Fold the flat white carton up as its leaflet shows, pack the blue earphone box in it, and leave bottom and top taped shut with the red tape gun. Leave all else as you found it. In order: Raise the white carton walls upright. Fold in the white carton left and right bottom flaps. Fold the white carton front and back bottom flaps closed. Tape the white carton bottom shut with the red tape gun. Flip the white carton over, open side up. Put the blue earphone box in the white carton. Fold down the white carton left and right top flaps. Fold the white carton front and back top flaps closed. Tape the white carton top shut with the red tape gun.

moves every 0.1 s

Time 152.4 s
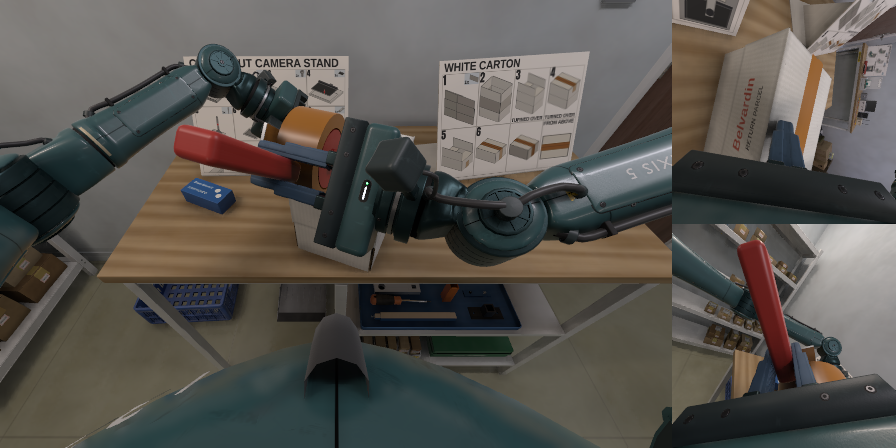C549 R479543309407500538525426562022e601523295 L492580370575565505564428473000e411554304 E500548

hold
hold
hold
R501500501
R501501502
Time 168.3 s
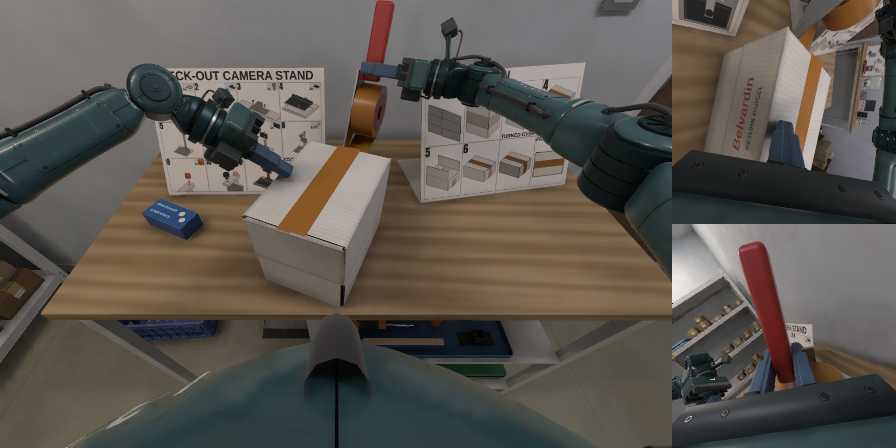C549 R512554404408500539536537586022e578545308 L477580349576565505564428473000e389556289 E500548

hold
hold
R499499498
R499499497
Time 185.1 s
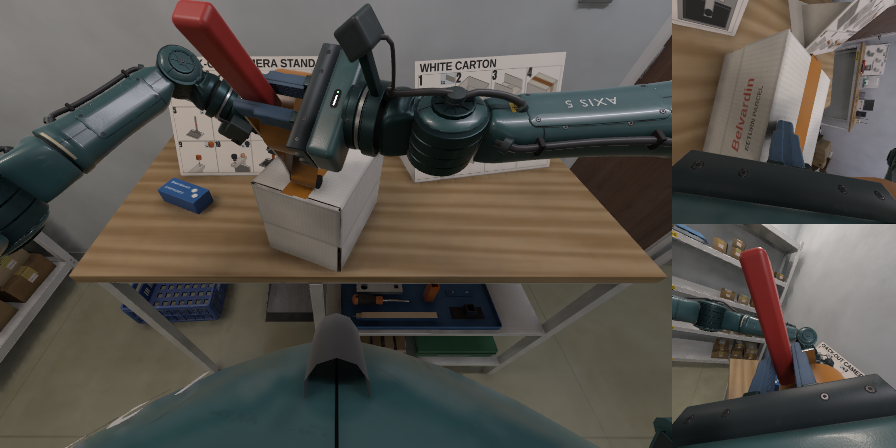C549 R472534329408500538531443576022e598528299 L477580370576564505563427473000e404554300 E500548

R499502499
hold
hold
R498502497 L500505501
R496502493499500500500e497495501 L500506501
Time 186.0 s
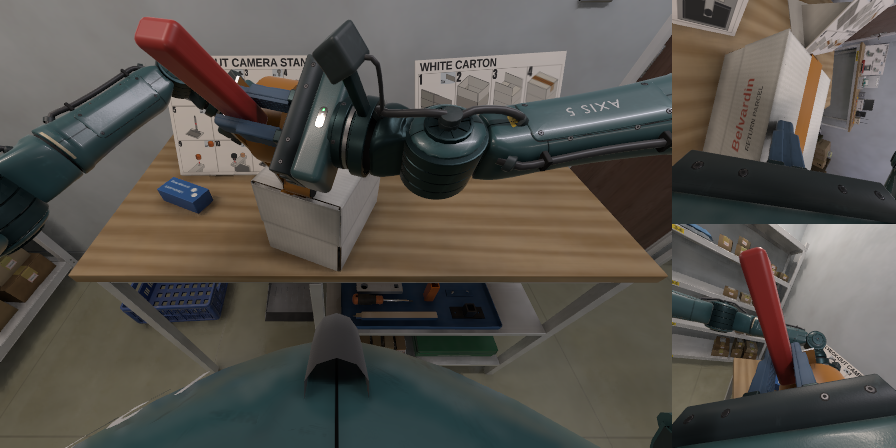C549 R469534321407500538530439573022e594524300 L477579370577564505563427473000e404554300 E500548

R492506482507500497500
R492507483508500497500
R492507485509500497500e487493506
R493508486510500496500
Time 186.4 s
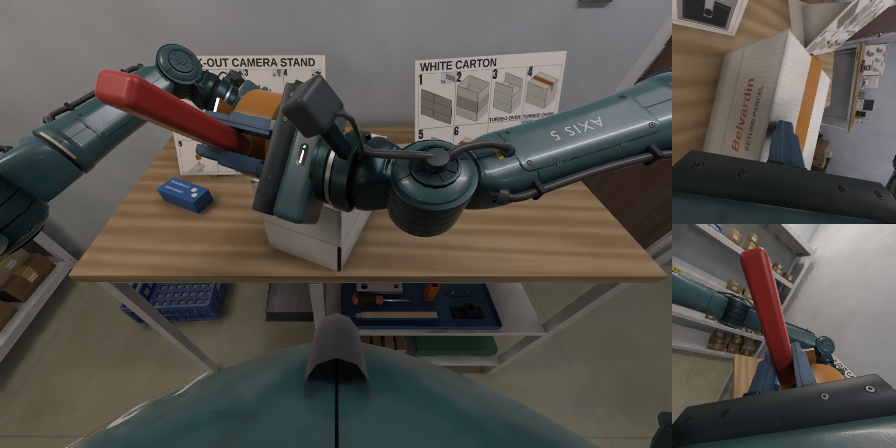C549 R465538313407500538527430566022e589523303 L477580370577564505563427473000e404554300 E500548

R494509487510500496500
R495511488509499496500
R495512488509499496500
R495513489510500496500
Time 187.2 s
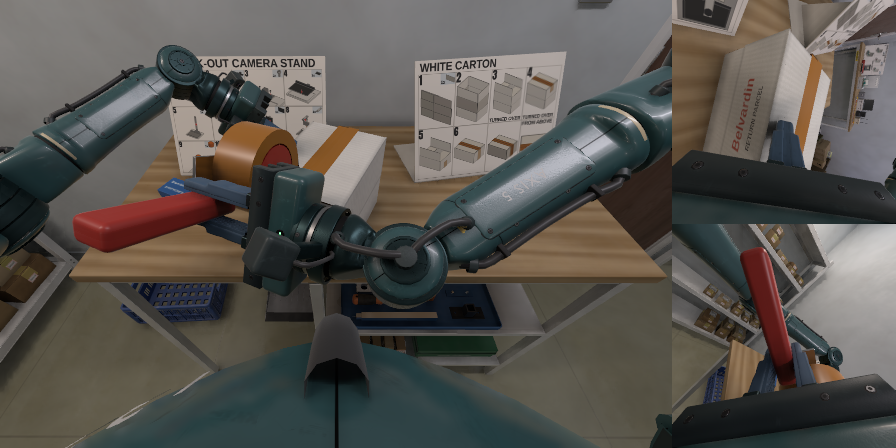C549 R461549302407500538518412544022e577525308 L477580370577564505563427473000e404555300 E500548

R497515494509500496500
R497516496510500496500
R499517499510500496500e491505503
R500518502509500496500
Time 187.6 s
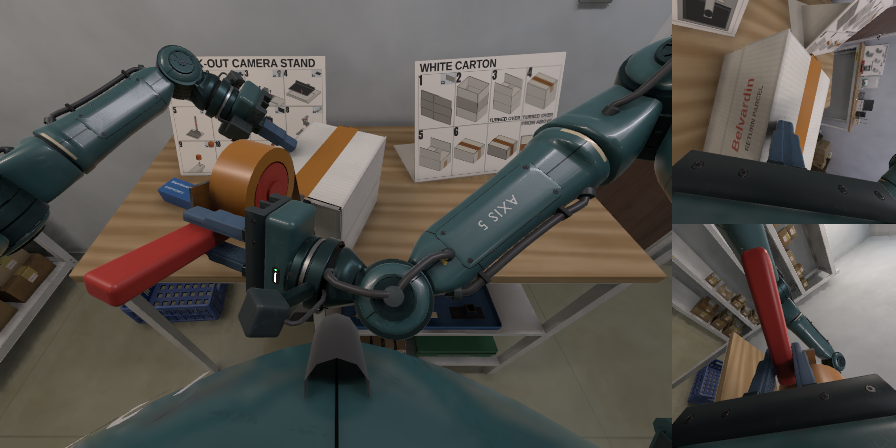C549 R460557299407500537513406533022e572528310 L477580371577564505563427473000e404555300 E500548

R501519503507500497500
R501520503505500498500e497513502
R501517503
R501512503503501499500
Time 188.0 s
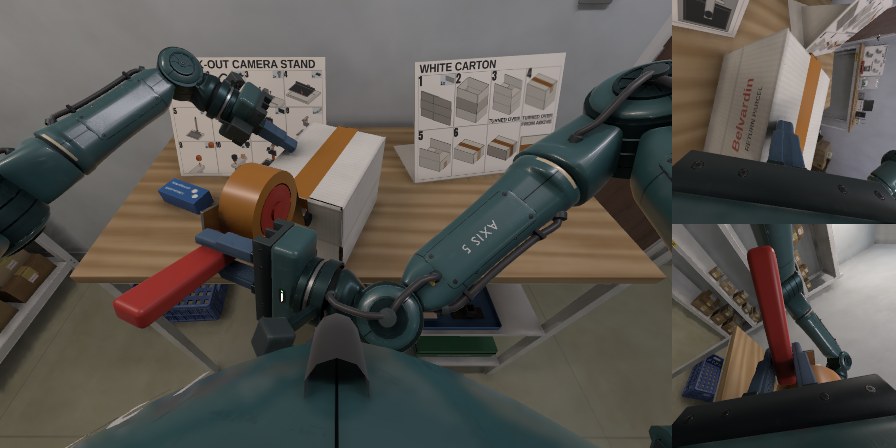C549 R460565298407500537510404528023e570535310 L477580371577564505563427473000e404555300 E500548

R500506503
hold
hold
hold
R501500503
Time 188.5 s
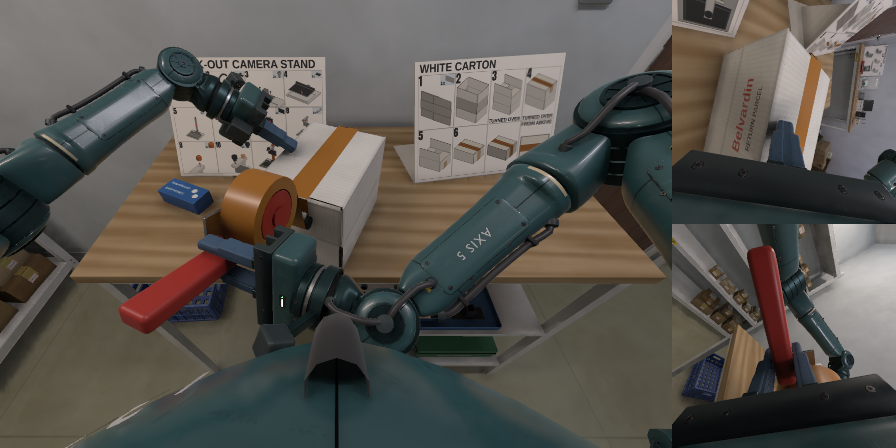C549 R459567298407500537510404527023e570536311 L477580371577564505563427473000e404555300 E500548

R501502503
R501504504
R502506503e499501500
R502507503
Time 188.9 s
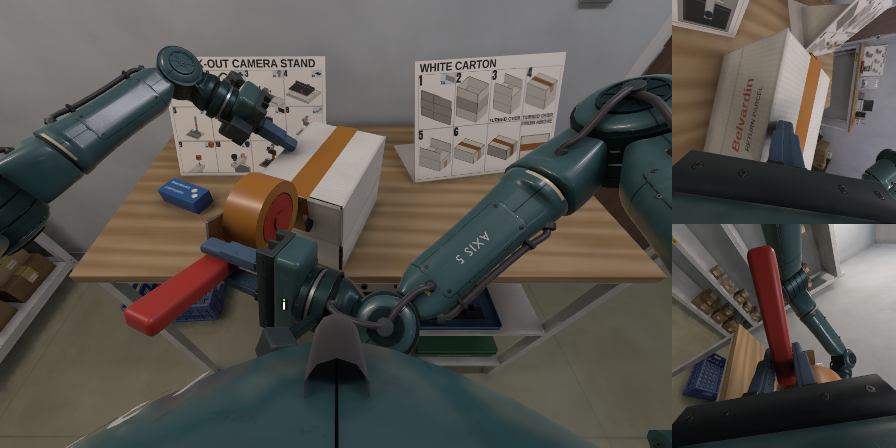C549 R460568298407500537510404527023e570537311 L477580371577564505563427473000e404555300 E500548

R501506503
R501505504
R501503504
hold
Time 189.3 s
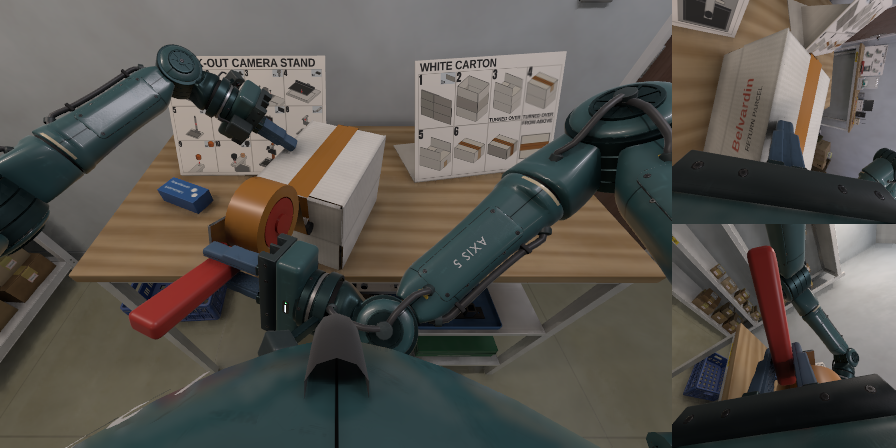C549 R460570298407500537511404527023e570539311 L477580371577564505563427473000e404555300 E500548

hold
R501498505500501500500
R502495507498501500500
R503490509495500502500
R504485511493501503500
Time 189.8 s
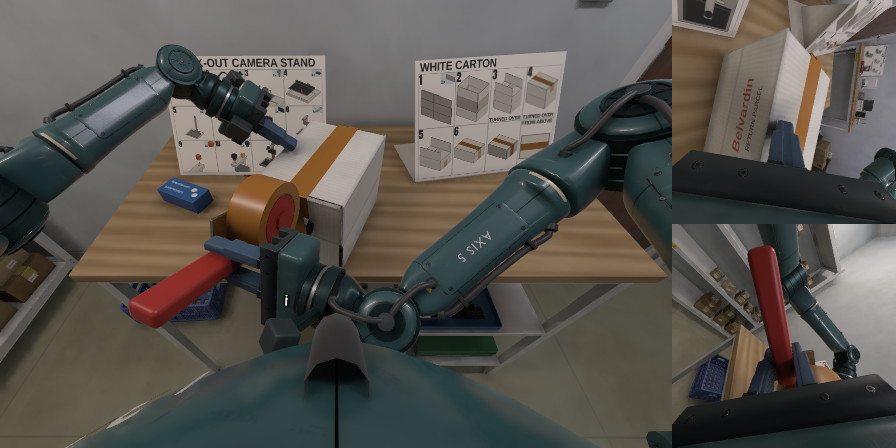C549 R460568300407501537512406533023e572538310 L477580371577564505563427473000e404555300 E500548

R505484513491501504500e513491496
R505484513491500505500
R505485513490500504500
R505485513490501504500
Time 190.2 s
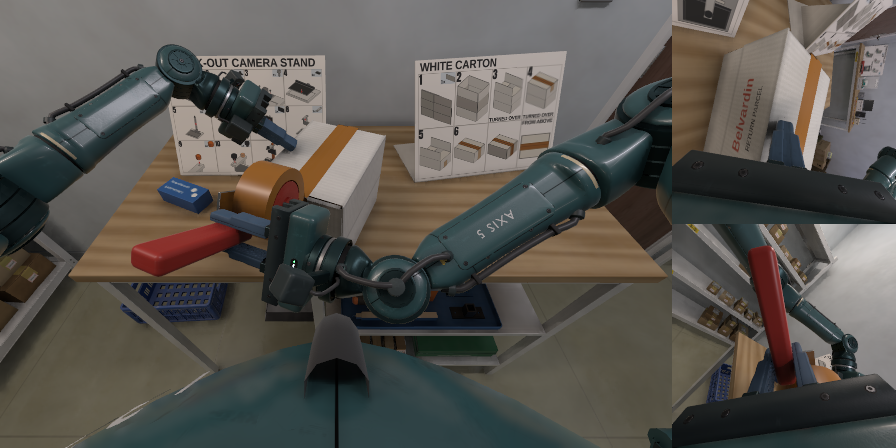C549 R462562305407501537519415548023e579535308 L477580371577564505563427473000e404554300 E500548

R506485513490501505500e514495495
R507486513490500505500
R507488514490500504500
R506490514491500504500
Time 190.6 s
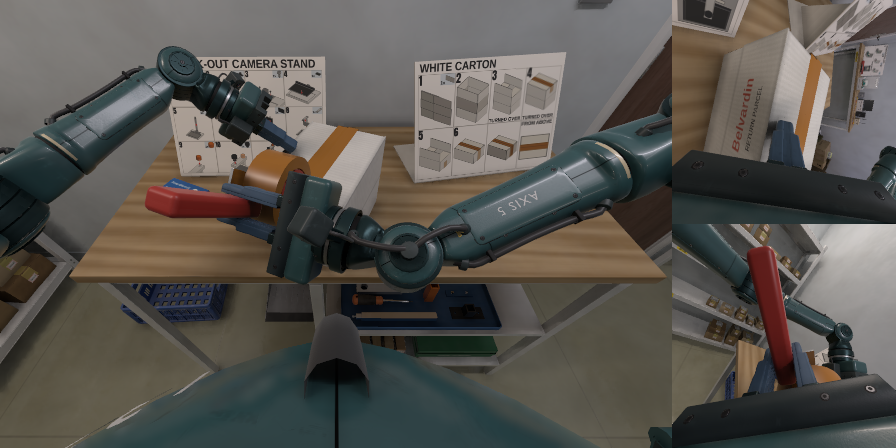C549 R465557311407501537525426562023e586535306 L477580371577564505563427473000e404555300 E500548

R503492511494500503500
R502495506496501502500
R501497503
hold
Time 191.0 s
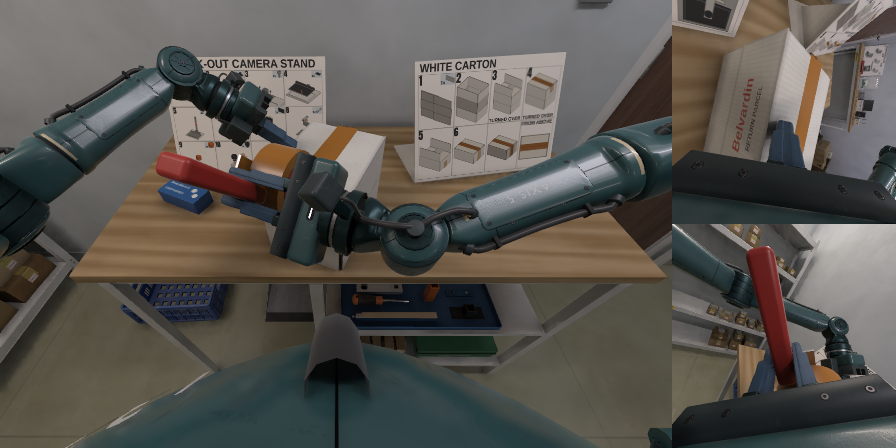C549 R466555315408500538528432568023e588535305 L477580371577564505563427473000e404555300 E500548

hold
hold
R500499502500499500500
R501499504
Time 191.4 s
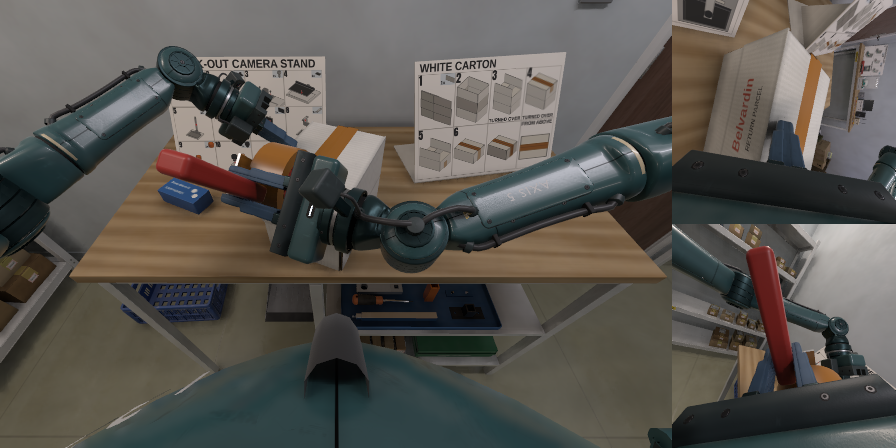C549 R466555315407500537527433569023e589535304 L477580371577564505563427473000e404555300 E500548

R502498505498500501500
R502496505497501502500
R501495504497501501500
R500494501497500501500
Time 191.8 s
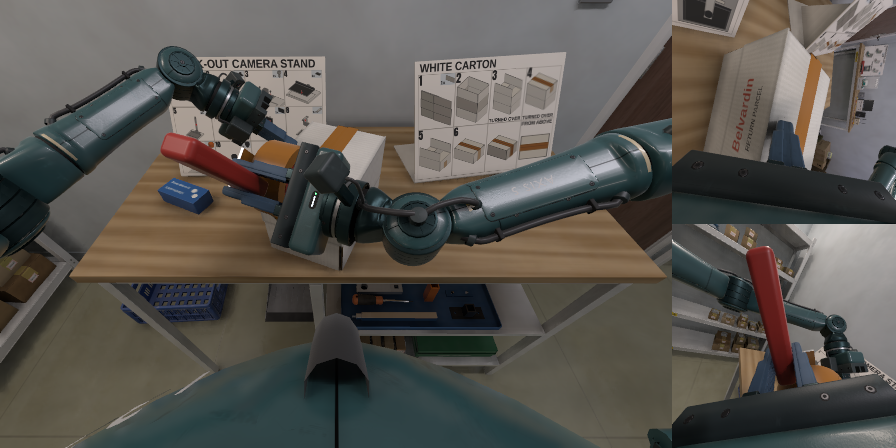C549 R467553316407500538529437572023e590535304 L477580371577564505563427473000e404555300 E500548

R498492495498500501500e497491501
R496491492499500501500
R496493493
R497495494500500500500
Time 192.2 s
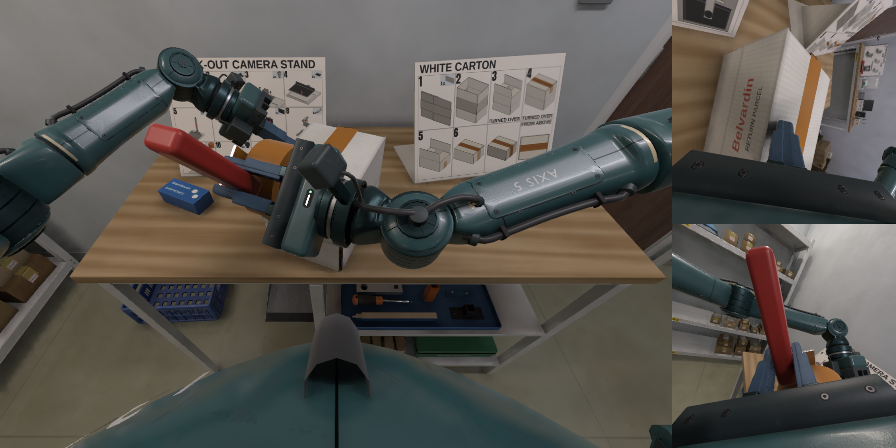C549 R466551314407500538530439574023e589533304 L477581371577564505563427473000e404555300 E500548

hold
hold
hold
R501493500500500500500 L498501498
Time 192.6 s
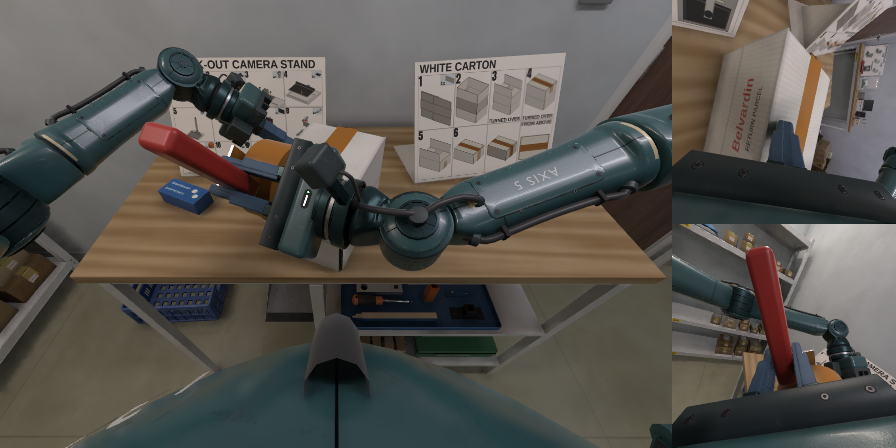C549 R466550313407500538530440574023e588532305 L477581371577564505563427473000e404555300 E500548

R503485500 L497495497
R506475500499500500500e508477492 L494485495
R509467500499500501500 L493477495499500500500
R513466500499500501500e516473485 L492483495497499499500
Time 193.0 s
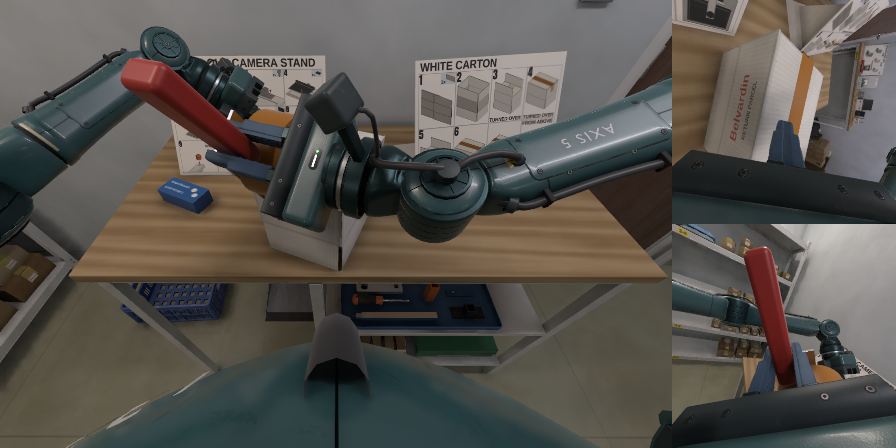C549 R469538313408500538531442576023e592523301 L474573369576564504563427474000e402552299 E500548

R516469501499500501500 L492494495494497498500
R520474504498500502500 L491499495491496498500
R523479507497500502500 L491500495490496498500
R529482510498500501500 L491500495491496498500
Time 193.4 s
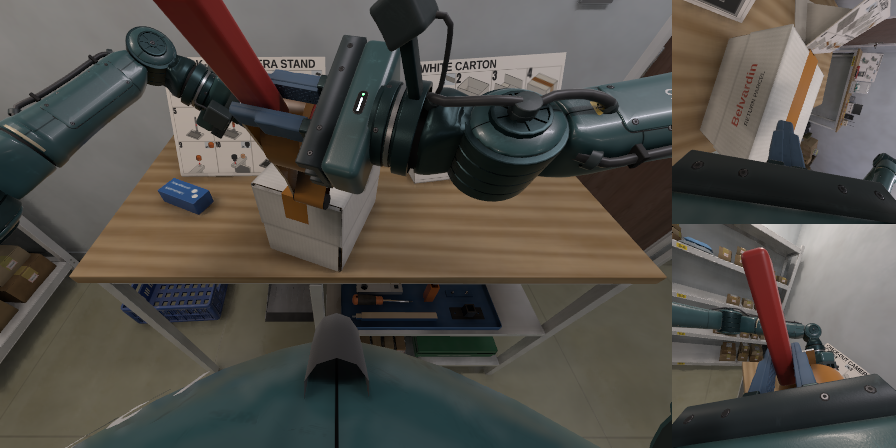C549 R478527315407500538532447578022e602517293 L470573366578562501562423488000e399552298 E500548

R533483512498500501500 L491500494490496497500
R535486515498500501500 L491500495490496497500
R536488517497500501500 L491500496490496498500
R534492518497500500500 L491500496490496497500
